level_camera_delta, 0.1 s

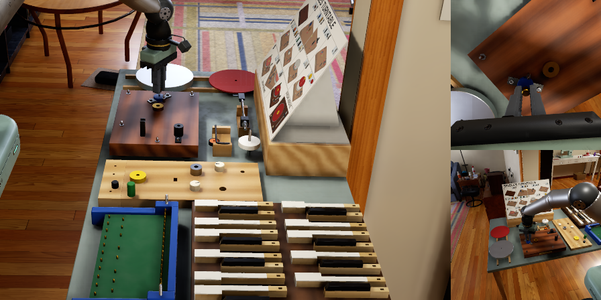R -144 827 1708, 0 100 0, -48 0 -88, 13. Base. Camera 1673, 2 51 86, 100 -5 0

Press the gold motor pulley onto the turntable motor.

R500504500500500500487 B500500500
